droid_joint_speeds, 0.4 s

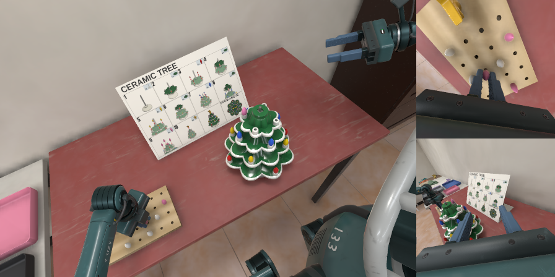R joints 113 81 -90 110 -46 41 -32, 484 -246 1112, 59 76 -26, 79 -61 0, 56. L joints 122 77 -123 103 -84 87 69, 409 425 849, 0 0 -100, 71 -71 0, 14. Torso joints 257. Base. Camera 128 231 1518, 56 -13 -82, -43 -89 -15

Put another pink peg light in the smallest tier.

[0.00, 0.00, 0.00, 0.00, 0.00, 0.00, 0.00, 0.49, 0.19, -0.08, 0.23, -0.02, 0.17, 0.37, 0.08, 0.91, 0.000, 0.000, 0.000, 0.000]
